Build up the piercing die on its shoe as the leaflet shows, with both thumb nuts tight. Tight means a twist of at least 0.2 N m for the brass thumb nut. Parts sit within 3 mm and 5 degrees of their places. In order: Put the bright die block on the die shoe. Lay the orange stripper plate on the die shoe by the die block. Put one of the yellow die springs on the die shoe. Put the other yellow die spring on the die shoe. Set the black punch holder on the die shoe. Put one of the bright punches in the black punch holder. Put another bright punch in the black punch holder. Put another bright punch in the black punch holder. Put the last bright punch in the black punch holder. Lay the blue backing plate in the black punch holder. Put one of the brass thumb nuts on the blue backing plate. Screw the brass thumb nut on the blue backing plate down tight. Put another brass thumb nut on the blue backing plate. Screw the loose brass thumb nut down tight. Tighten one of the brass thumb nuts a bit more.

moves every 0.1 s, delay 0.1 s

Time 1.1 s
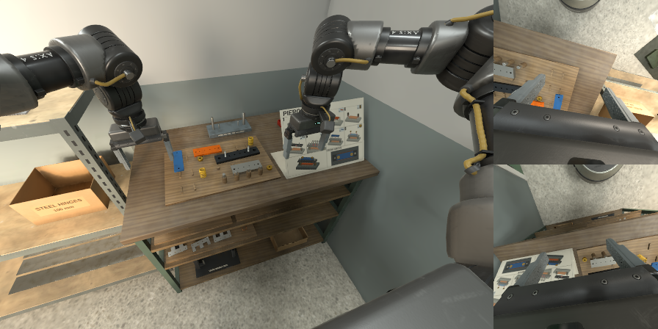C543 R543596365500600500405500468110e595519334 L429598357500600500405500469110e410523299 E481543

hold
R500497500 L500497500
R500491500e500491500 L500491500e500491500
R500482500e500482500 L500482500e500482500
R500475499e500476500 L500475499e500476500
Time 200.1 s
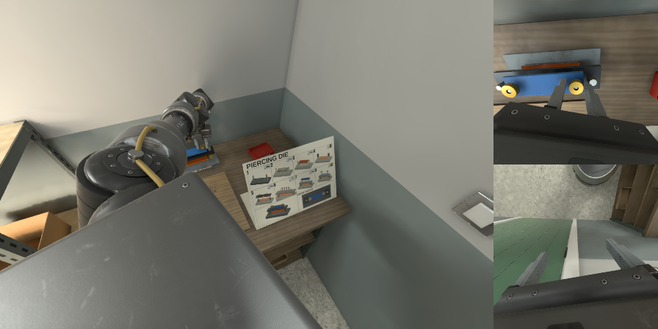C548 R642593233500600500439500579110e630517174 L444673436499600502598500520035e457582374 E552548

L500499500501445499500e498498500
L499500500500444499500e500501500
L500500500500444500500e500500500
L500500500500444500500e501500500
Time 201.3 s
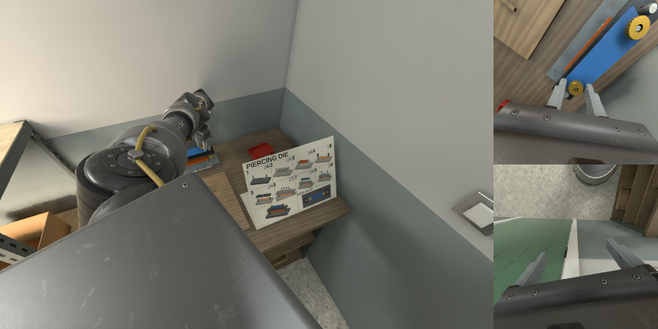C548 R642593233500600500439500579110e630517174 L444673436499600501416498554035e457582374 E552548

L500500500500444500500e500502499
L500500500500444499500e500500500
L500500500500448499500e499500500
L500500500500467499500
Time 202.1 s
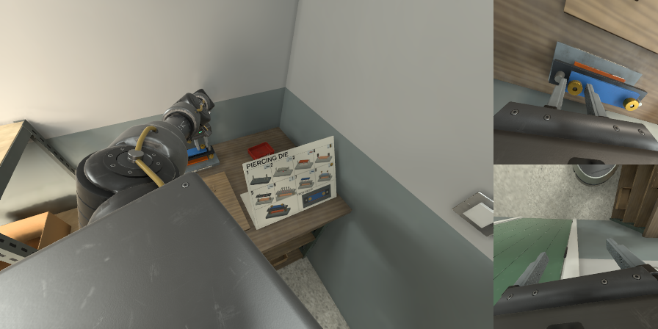C548 R642593233500600500439500579110e630517174 L444673436499600501413499451035e457583374 E552548

hold
hold
L499500499500504500500
L499500499500522500500
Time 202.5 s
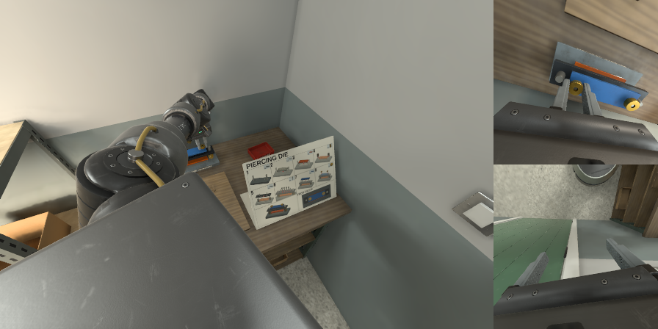C548 R642593233500600500439500579110e630517174 L444673436499600501413500451024e457583374 E552548

L499500499500542501500
L499500499500553501500
L499500499500556501500
L499500499499555501500
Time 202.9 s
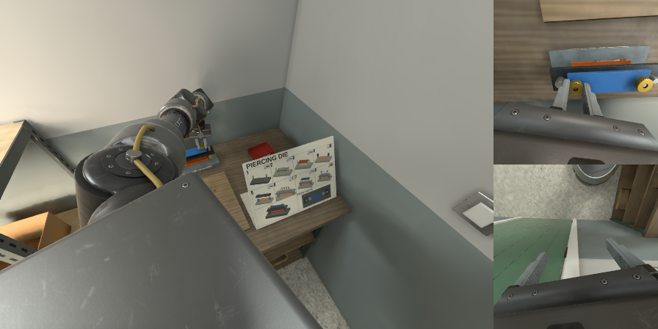C548 R642593233500600500439500579110e630517174 L444673436499600501400499498024e453579375 E552548

L499500499499556501500
L500500499500556501500e497495501
L500500499500555501500
L500500499500556502500e501500500
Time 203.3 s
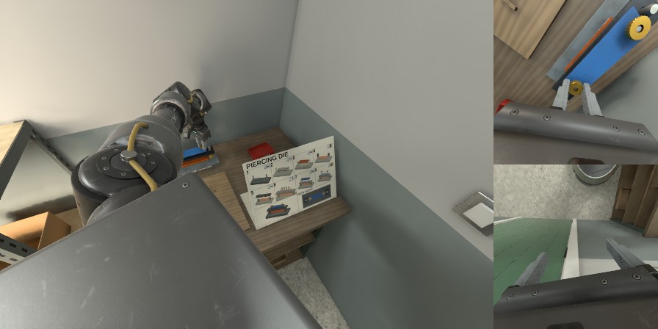C548 R642593233500600500439500579110e630517174 L444673436499600502428499569024e450575375 E552548

L500500499500556502500e501501500
L500500499500555501500e501501501
L500500499500555501500e500500500
L500500498500555501500
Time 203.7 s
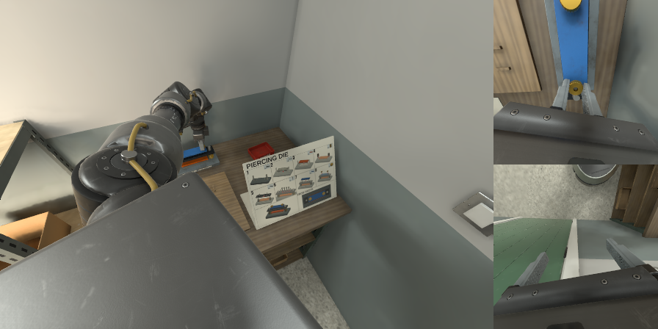C548 R642593233500600500439500579110e630517174 L444673436499600502498498600024e450575375 E552548

L500500498500556501500e499500500
L500500498500556501500
L500500498500556501500e500502500
L500500498499556501500
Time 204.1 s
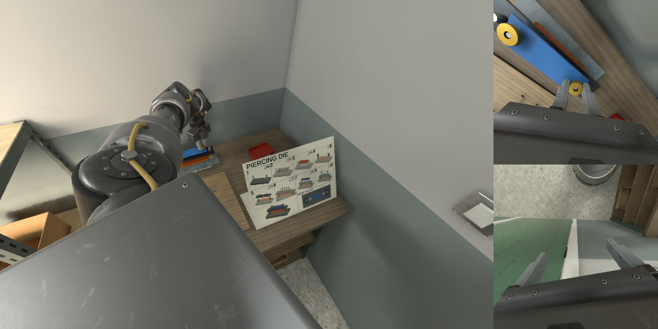C548 R642593233500600500439500579110e630517174 L444673436499600502569499573024e450575375 E552548

L500500498499556501500e502501500
L500500498500556501500e500500501
L500500498500556501500
L499500498499556500500e500501500
